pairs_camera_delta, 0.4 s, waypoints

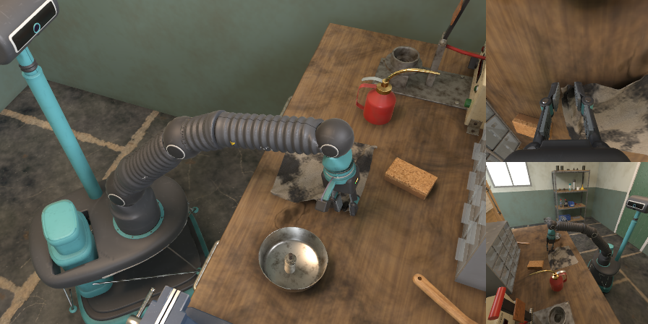R 244 105 1126, 25 66 71, -84 -21 50, 26. Camera 1804, -5 -62 -78

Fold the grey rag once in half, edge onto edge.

position x=-30 y=-45 z=-33 rotation rx=-0.8 ry=+1.8 rz=-1.3
